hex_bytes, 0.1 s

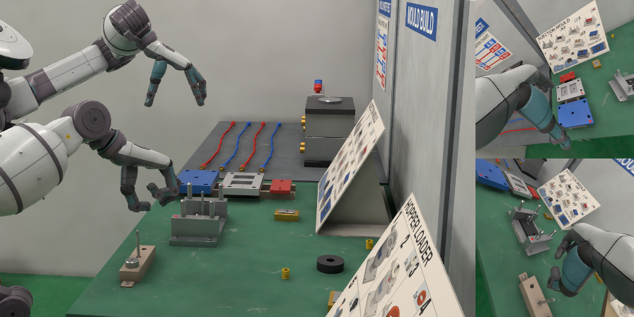R -178 467 1376, 17 98 -5, 86 -13 50, 9, tips 24 37 133, 26 79 135, 9 54 92. L -177 306 1841, 0 100 0, -99 0 -13, 119, tips 21 14 152, 30 -130 154, 6 -130 154. Camera 1381, 0 25 97, 100 1 0

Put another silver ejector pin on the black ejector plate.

79574B80D7F77E3779EC5800800800800800800800800800800800800800800800000800800800800800800800800800
